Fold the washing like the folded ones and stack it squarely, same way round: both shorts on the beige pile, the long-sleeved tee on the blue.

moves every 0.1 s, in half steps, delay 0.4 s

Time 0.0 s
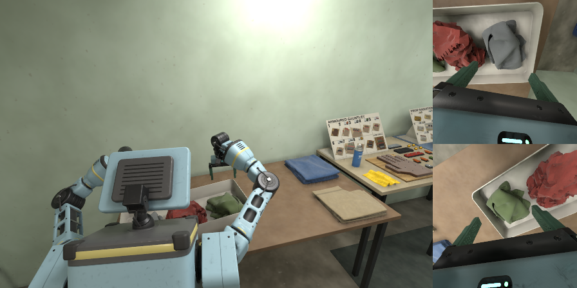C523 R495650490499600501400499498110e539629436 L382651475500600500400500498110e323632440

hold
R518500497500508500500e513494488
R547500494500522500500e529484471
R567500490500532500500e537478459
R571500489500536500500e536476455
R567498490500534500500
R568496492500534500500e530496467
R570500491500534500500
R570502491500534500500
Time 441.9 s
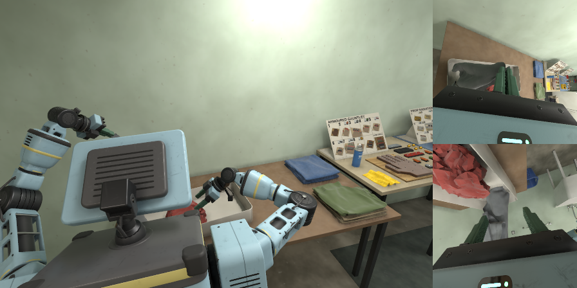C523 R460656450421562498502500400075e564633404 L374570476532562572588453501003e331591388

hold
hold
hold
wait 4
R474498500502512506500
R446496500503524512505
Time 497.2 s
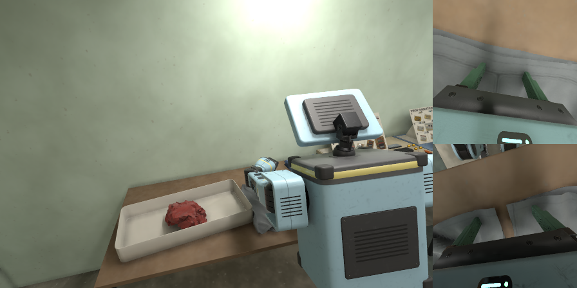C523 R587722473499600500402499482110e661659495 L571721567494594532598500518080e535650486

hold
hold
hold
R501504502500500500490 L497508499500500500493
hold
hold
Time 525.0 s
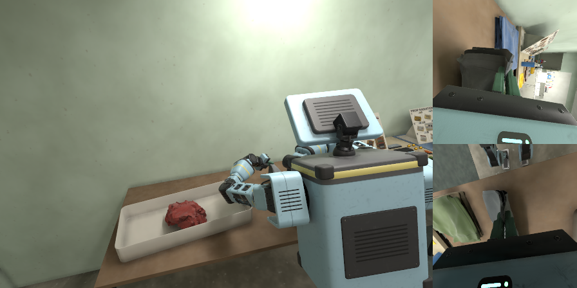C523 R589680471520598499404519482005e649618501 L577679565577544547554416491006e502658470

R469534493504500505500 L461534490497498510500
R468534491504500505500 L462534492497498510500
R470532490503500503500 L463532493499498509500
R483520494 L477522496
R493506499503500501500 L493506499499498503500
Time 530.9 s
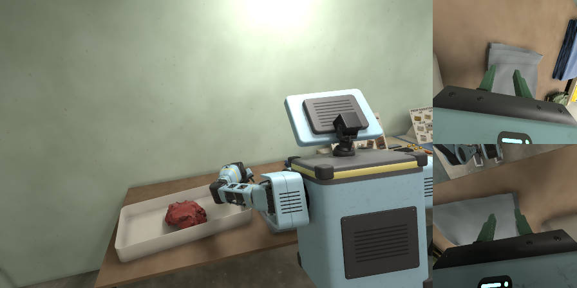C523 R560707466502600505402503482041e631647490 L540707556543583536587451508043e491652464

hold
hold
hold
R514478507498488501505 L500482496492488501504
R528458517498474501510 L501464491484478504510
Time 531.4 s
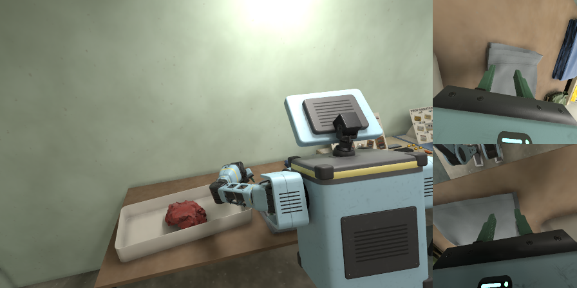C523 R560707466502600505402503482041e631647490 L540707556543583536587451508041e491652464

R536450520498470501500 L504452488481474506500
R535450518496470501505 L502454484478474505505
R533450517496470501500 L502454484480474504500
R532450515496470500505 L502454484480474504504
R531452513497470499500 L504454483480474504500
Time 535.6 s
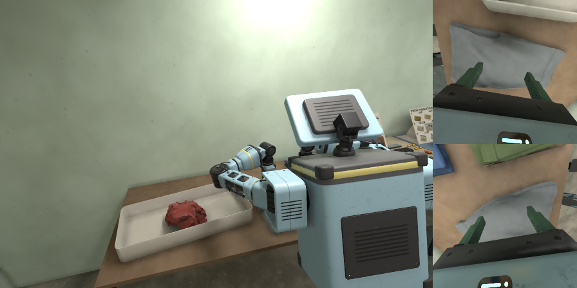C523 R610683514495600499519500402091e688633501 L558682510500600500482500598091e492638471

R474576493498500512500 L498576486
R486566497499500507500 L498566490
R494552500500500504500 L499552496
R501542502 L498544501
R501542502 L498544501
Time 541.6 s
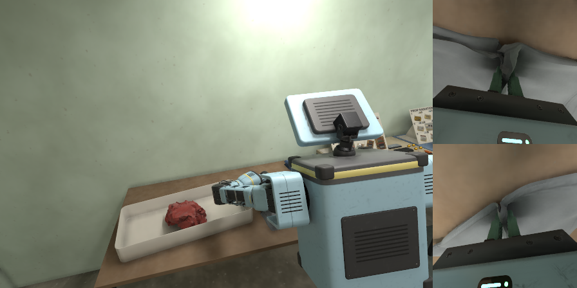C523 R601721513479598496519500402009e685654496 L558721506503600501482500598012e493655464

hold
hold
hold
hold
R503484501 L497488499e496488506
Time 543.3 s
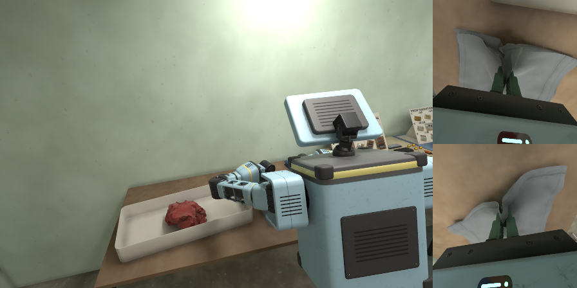C523 R601701514481598496518499402008e686643500 L558700506503600501482499598008e490645466

R501450502504500499500 L503452503502500499500
R501448504506500498500 L504450505504502499500
R500450504504500500500 L501450504506500498500
R500450504504500500500 L502448506506500498500e497470503
R500452504504500499500 L502448506504500500500
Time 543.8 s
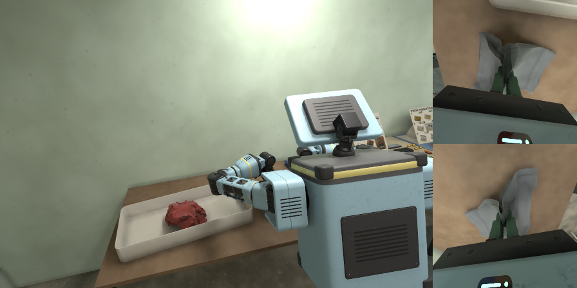C523 R601687514481598497519500402008e687636501 L558687506503600502482499598008e489639468

R499452503504500499500 L500448506504500500500
R499454503504500500500 L501450504504500499500
R499450503506500500500 L501450504504500499500
R501450502 L501452504504500500500
R501452504504500499500 L500450504504500500500
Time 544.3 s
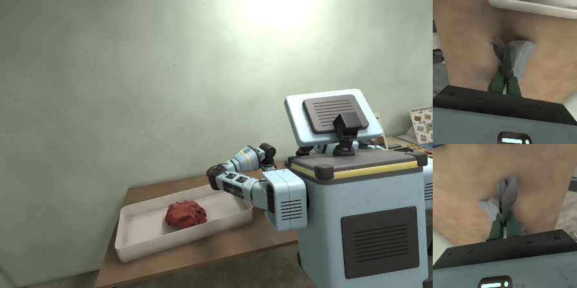C523 R601674515482598501518504402008e686629502 L559673507504600506482494598008e489632469

R501454504504500500500 L499454503504500499500
R501470502 L498470501
L499490498
hold
hold
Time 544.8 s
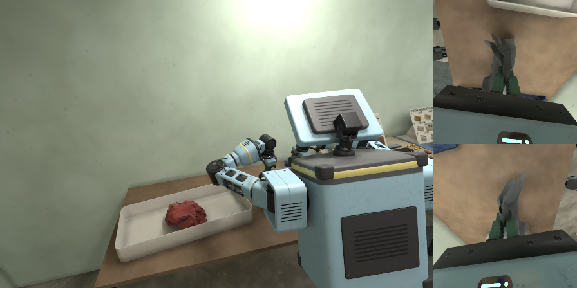C523 R601661516482598505518509402008e685622503 L559660508505599510482491598008e490626470

hold
hold
hold
hold
hold
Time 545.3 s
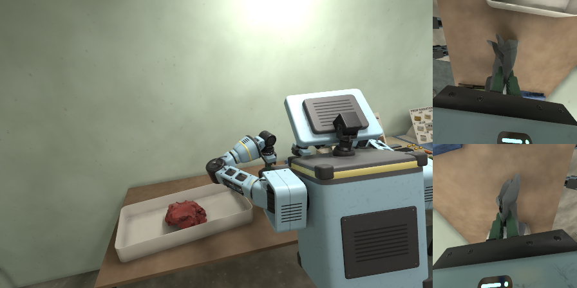C523 R601658516482598506518509402008e685621503 L559657508506599511482490598008e489626470

hold
hold
hold
hold
hold
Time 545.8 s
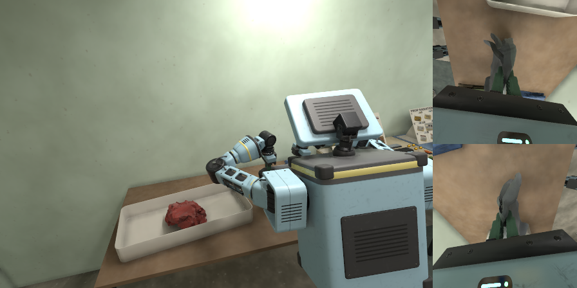C523 R601658516482598506518509402008e685621503 L559657508506599511482490598008e489626470

hold
hold
hold
hold
hold
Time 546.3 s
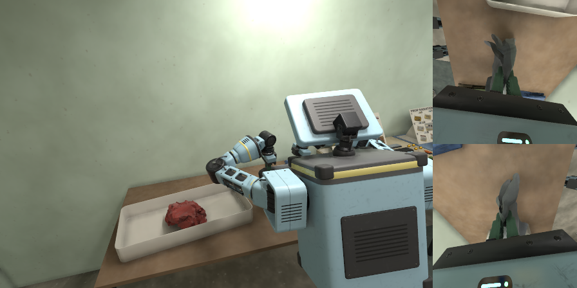C523 R601658516482598506518509402008e685621503 L559657508506599511482490598008e489626470

hold
hold
hold
hold
hold
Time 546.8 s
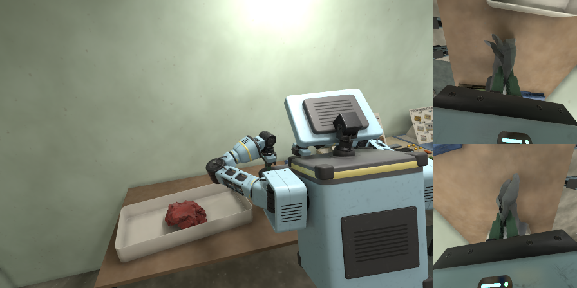C523 R601658516482598506518509402008e685621503 L559657508506599511482490598008e489626470

hold
hold
hold
hold
hold
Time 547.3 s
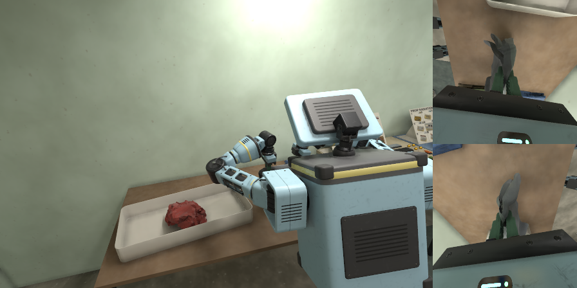C523 R601658516482598506518509402008e685621503 L559657508506599511482490598008e489626470

hold
hold
hold
hold
hold
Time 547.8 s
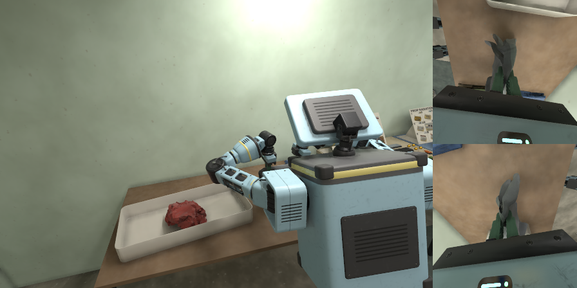C523 R601658516482598506518509402008e685621503 L559657508506599511482490598008e489626470

hold
R506488515504500500500 L505488517504502500500
R509476529507502501500 L509476533507502501500
R512470536509502501500 L511470539509502501500
R510472537509502501500 L510470537509502501500
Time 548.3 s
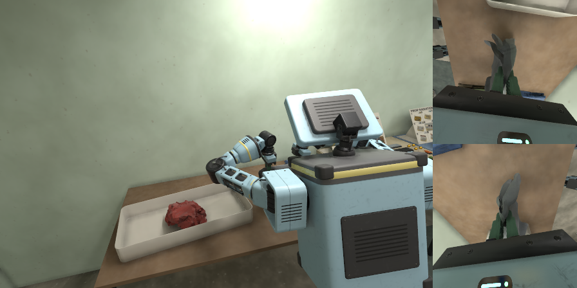C523 R601658516482598506518509402008e685621503 L559657508506599511482490598008e489626470

R510470535509502501500e506478498 L509470537509502501500
R508470536509502501500 L507470538510502503500
R508472536509502501500 L509470537510502503500
R509472537507502501500 L509472537509502501500
R510468537510502503500 L509472539509502501500
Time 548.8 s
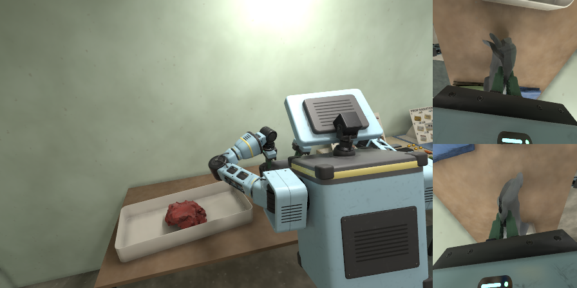C523 R603652524481597512517516403008e687617502 L561651516505598517484484597008e494622474

R510470537510504503500 L511474543509502501500e520478513
R511480543509504501500 L509482550510502503500
R512492551509502501500 L509492555510502503500
R510498556509502501500 L508496557509502501500
R509500555510502503500 L509498555509502501500
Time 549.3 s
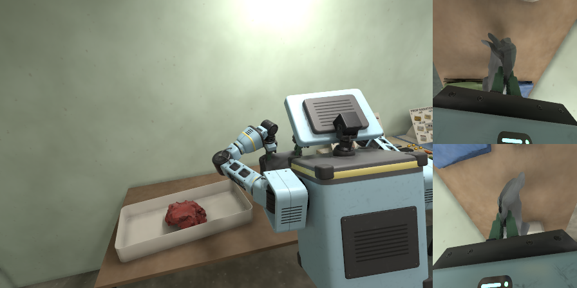C523 R606644534480596520515523404008e687613502 L564644527505597524486477596008e500618478

R508498553512502502500e500494500 L511498554511502500500
R510498552511502500500 L512496556512502502500
R511498554511502500500 L512494558510502503500
R511498554510502503500 L511494558509502501500
R513498553510502503500 L512498558511502500500
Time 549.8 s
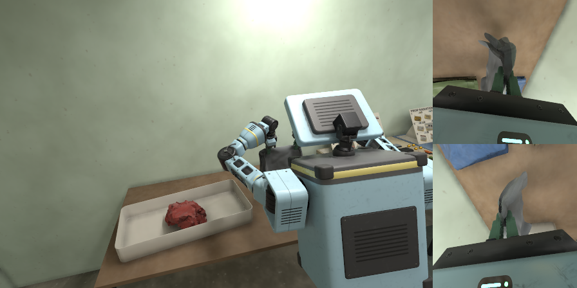C523 R608643547480594528512530406008e687613502 L566642541504595531488469594008e506617482

R513496553509502501500 L512498556512502502500
R511496554511502500500 L511496554512502502500
R510496552511502500500 L508496551509502501500e529490508
R506498532 L505498533506502500500
R503498512503500501500 L503496512
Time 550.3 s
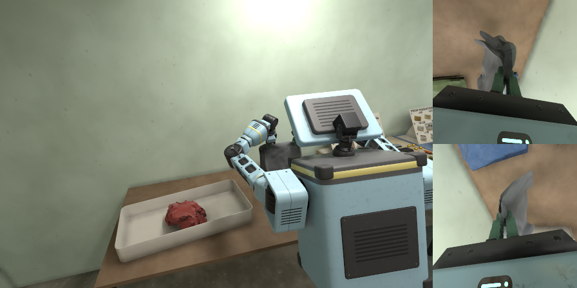C523 R612642562479591536510538408008e685613502 L570642557504592539490461592008e515616486

hold
hold
hold
hold
hold
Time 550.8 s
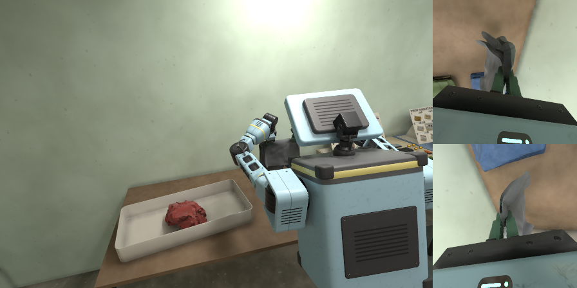C523 R613642571480589540510543410008e683613502 L571641566504590544492457590008e520615487

hold
B499497500
B497493501
B495490502
B493486502
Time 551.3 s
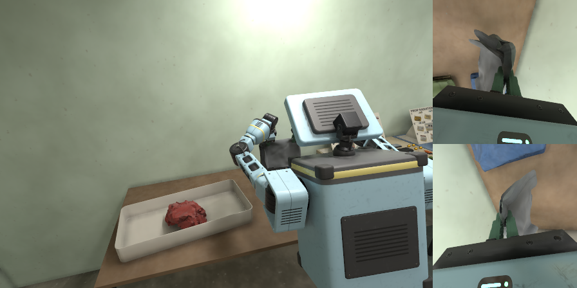C523 R613642571480589541510543410008e683613502 L571641565504590544492457590008e520615487

B491482502
B490479503
B489477503
B487474503
B486471504
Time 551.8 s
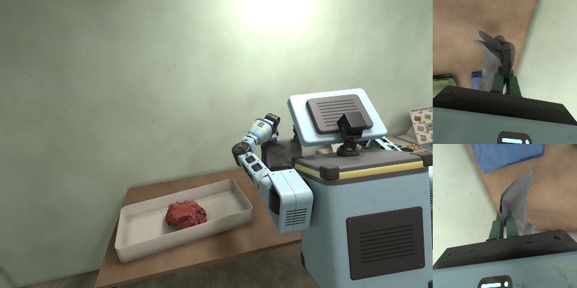C523 R618642569479589540510543410008e689613501 L575641563504590544491457590008e525615484

B485468505
R502498499 B484466505
B483464505
B482463505
B482462505
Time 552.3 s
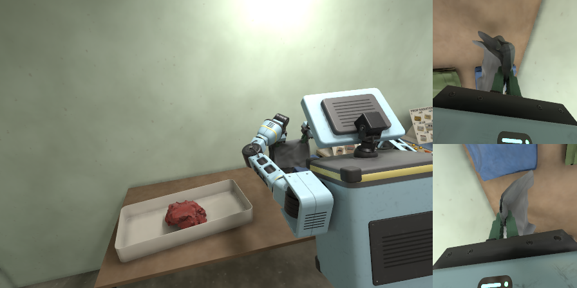C523 R630642564479589540511543410008e703613496 L588641558503590544490457590008e539615478

B481462505
B481461505
B481460505
B482460505
B482462505
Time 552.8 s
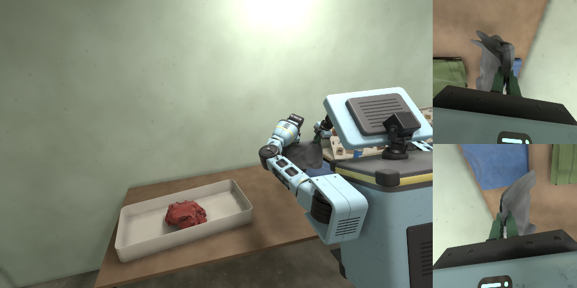C523 R648642557478589540513543411008e722613490 L606641550502590544488457589008e559615469

B482463505
B482464505
B483465505
B484467505
B486470504
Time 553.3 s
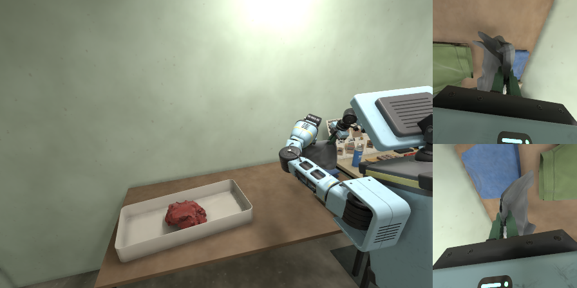C523 R667642550477589539514543411008e742613485 L625641542501590544487457589008e580615460

B487472504
B488475503
B489478503
B491481502
B493484502
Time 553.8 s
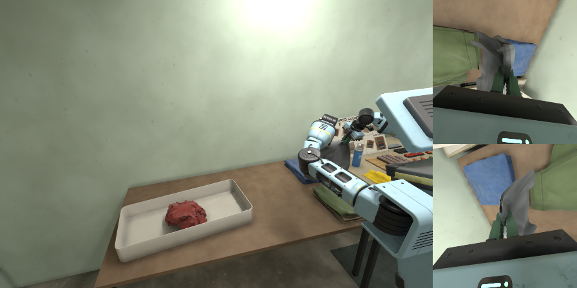C523 R683642544477589539516543411008e759613481 L641641536501590544485457589008e597615453

B494488502
B496491501
B498495501
hold
hold
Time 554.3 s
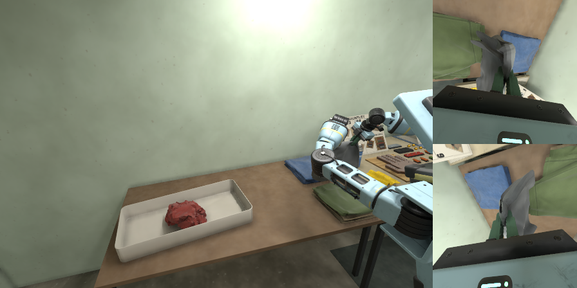C523 R693642541476589539517543411008e768613478 L651641532500590544484457589008e606615449

hold
hold
hold
hold
hold
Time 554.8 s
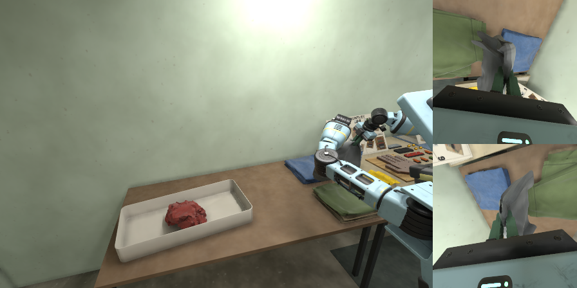C523 R694642540476589539517543411008e769613478 L652641532500590544484457589008e607615449

hold
hold
hold
hold
hold
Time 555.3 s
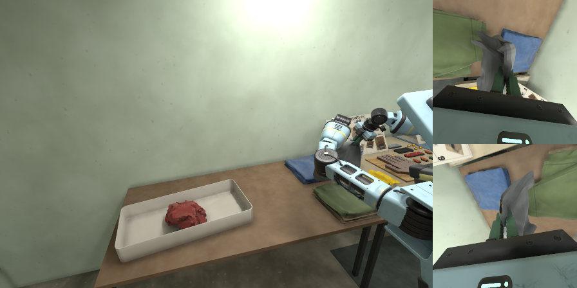C523 R694642540476589539517543411008e769613478 L652641531500590544484457589008e607615449

hold
R502518499504500500500 L500518500504500500500
R503536501507500501500 L500536500507500501500
R503546501510500503500 L499546503510500503500
R503542501510500503500 L501540502512500502500
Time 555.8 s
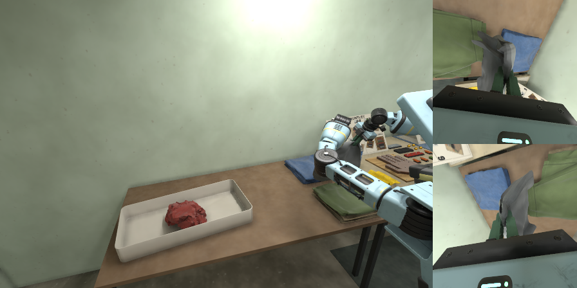C523 R694642540476589539517543411008e769613478 L652641531500590544484457589008e607615449

R504542499510500503500 L501540502511500500500
R503540497510500503500 L500540500509500501500
R504538490509500501500 L503538492507500501500
R504538483507500501500 L504534483507498501500
R504536479507500501500 L504534477507500501500
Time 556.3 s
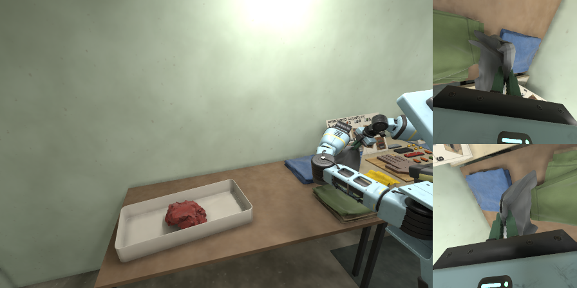C523 R694652540475586545516549415008e774620478 L652651532499586550485450585008e603622447

R506532476507500501500 L503532475507500501500
R505532474506500500500e520512496 L503534475507500501500
R503534475506500500500 L504534477507500501500e482516488
R504536477507500501500 L502536478507500501500
R506534478507500501500 L504532477507500501500
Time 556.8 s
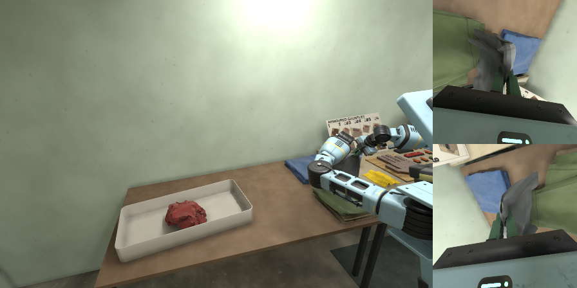C523 R695662537474582551516556418008e780626477 L653661528498583556485444582008e599628445

R506532476505500502500 L505532474507500501500
R507526474507500501500 L506528472507500501500
R506526472507500501500 L508526471507500501500
R506524472507500501500 L508524471507500501500
R508522471507500501500 L508522471507500501500
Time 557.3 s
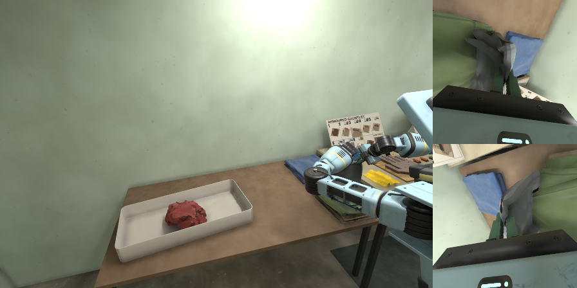C523 R696671530473579556515561422008e785631476 L654670522497579561486439578008e594634441

R507522469507500501500 L506524472506500500500
R505524470507500501500 L506524472507500501500
R504522473507500501500 L506524472507500501500
R504522473507500501500 L505522470507500501500
R505522474506500500500 L504522473507500501500
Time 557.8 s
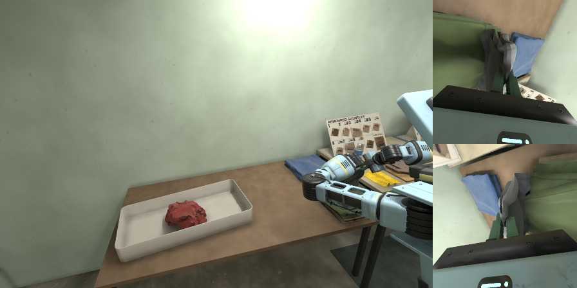C523 R698677523472574561514566426008e789636474 L656677514496575566486434574008e591639438

R502516484504500500500 L501514482
hold
R500500500
hold
hold
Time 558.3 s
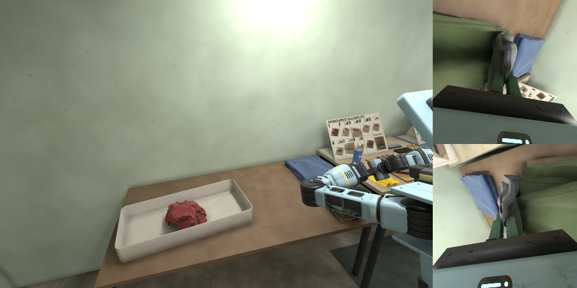C523 R699683515471571565514570430008e792640472 L657683507496570571487429570008e590643436

hold
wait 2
R504512488502500499500 L501510487503500501500
R507522474504500500500e507510495 L504522473504500500500e495510493
R508528467505502502500 L506528465504500500500
R506524465505500502500 L506524467504500500500
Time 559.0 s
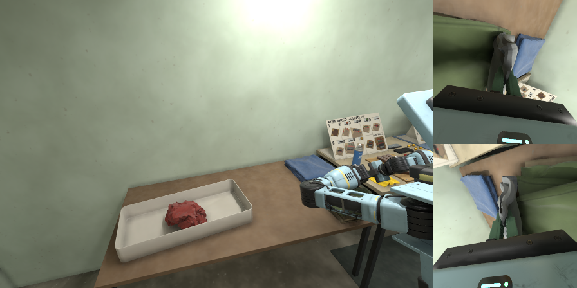C523 R699684515471570565513570430008e792641472 L657683507495570571487429570008e590643436

R506524465504500500500 L506524467505500502500
R506524467506500500500 L506526467505500502500
R507526469 L506526467504500500500
R506528467504500500500 L506526467504500500500
R507526469504500500500 L507524469504500500500
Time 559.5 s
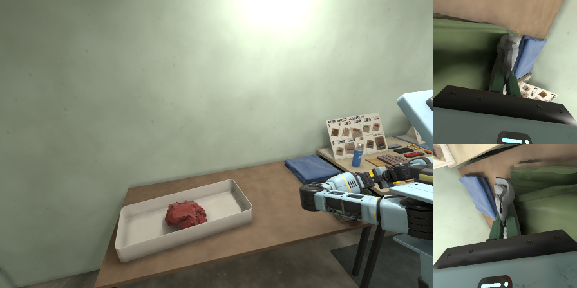C523 R701690507470568568513573433008e794645470 L658689498495568573488427567008e588648433

R505522470504500500500 L506524472504500500500
R504520473 L504520473504500500500
R504522473504500500500 L504522473
R507522474 L504522473503500501500
R507522474504500500500e501514493 L506522472504500500500e504514494
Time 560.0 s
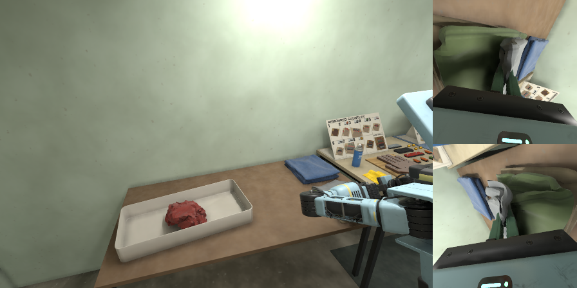C523 R702697499470565570512576436008e795651467 L660696490495565576488424564008e588654430

R507522474 L506520472504500500500
R504520477503500501500 L505518474503500501500
R502514484503500501500 L504512483
hold
hold
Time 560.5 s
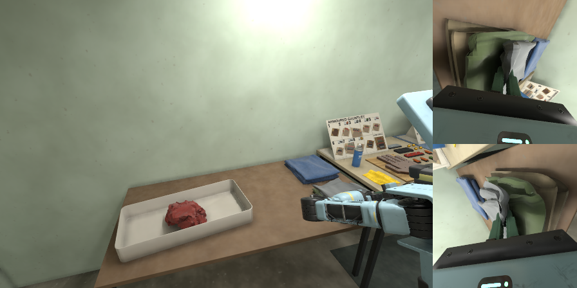C523 R704703492470562572512578438008e795656465 L661702483494562578489422561008e589658428

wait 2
R499500498 L499500496
R501502487 L498502486
R501504476500500500509 L497506475500500500509
R501504480 L498504479
R501502491500500500514 L499500492500500500515
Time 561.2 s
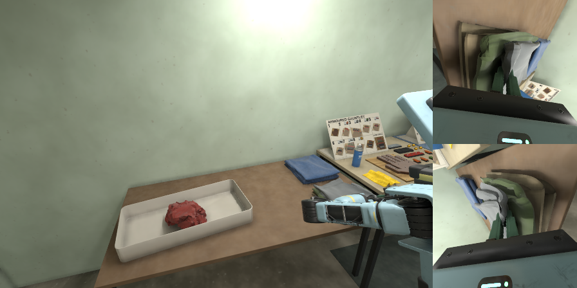C523 R704705490470561573512578439008e795658464 L662704481494562578489422561008e589659427

R500502500500500500505 L500500500500500500505
hold
R500500500500500500505 L500500500500500500497
hold
hold
